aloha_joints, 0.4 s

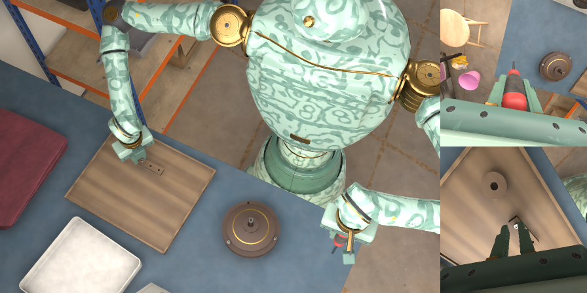R joints 58 83 -85 111 93 -72 -5, 337 -438 51, 0 0 -100, -84 54 0, 18. L joints 94 42 -71 111 147 -136 -60, 431 185 322, 0 0 -100, 0 -100 0, 29. Torso joints 363. Base. Camera 855 114 1545, -39 -20 -90, -40 92 -4
[1.642, 0.738, -1.243, 1.932, 2.558, -2.380, -1.044, 0.26, 1.005, 1.449, -1.475, 1.935, 1.623, -1.264, -0.089, 0.16, 0.363, 0.000, 0.000, 0.000]

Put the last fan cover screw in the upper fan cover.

[1.642, 0.738, -1.243, 1.932, 2.559, -2.380, -1.044, 0.17, 0.978, 1.439, -1.488, 1.928, 1.584, -1.223, -0.088, 0.16, 0.363, 0.000, 0.000, 0.000]
